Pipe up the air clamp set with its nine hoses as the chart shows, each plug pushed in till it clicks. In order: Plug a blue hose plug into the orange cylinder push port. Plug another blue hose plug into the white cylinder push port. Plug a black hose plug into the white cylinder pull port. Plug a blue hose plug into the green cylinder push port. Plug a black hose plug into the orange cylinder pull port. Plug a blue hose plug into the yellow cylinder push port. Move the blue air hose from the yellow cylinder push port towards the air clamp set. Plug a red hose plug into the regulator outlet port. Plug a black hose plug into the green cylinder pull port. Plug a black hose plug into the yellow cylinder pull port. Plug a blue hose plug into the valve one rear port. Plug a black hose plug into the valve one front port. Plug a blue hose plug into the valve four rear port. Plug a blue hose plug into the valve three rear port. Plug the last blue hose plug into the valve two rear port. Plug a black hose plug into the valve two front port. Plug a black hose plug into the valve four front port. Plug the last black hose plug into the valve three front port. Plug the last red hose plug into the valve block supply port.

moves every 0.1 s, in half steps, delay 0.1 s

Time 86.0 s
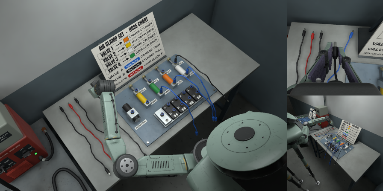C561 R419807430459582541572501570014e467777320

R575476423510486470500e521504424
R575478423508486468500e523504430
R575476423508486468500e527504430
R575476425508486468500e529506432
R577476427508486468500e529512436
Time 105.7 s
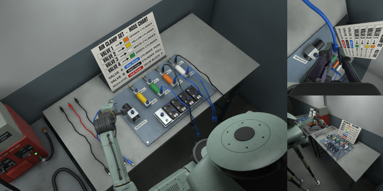C561 R446795403499569572486428568013e481786282

R544492473500526526500
R548490475500528526500
R548490477502528526500e518518478
R550492483502526526500
R552490489502526526500
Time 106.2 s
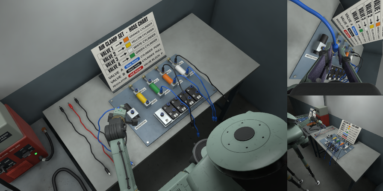C561 R458793396500568574521428566013e486792274

R556490495500526528500
R556492501500526528500
R556492511502526528500
R552492519502528526500e492502508
R552492525502528528500
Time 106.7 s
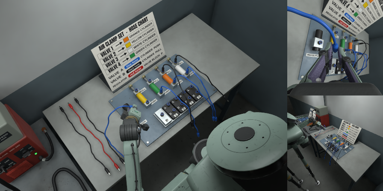C561 R473791395500566575553436556013e487795272

R550492527502526528500
R550496529502524528500
R550498531502524528500
R548500533502526528500e482490520
R546506535502526528500
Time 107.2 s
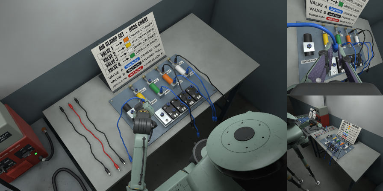C561 R486789402501564576579453539013e483794277

R532514538502526528500
R520524540502524528500
R506532540502524528500
R494538536502524530500
R484546534502524530500e484530520
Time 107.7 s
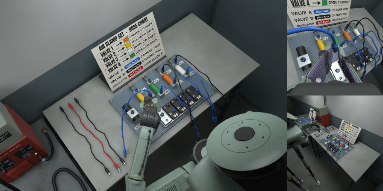C561 R494795413502563578596478515013e477795285

R478556534504522530500e488532516
R476572532502518524500
R478584526502512516500
R486578514500506508500
R496558504e508530492
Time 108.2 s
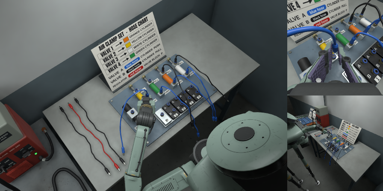C561 R489813422503561579600498497013e474806290

R500530498e506510492
R500510498e502500496
R500502500500500500500
hold
hold
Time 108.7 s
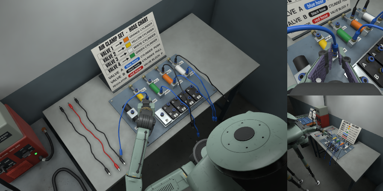C561 R489819422503561579600499498013e475810289

hold
hold
hold
hold
hold
R498504500500500502500
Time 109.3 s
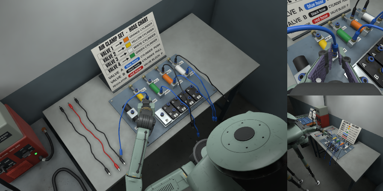C561 R489819422503561579600499498013e475810289

R498508500
R498510500
R498510500
R500510498
R500510498
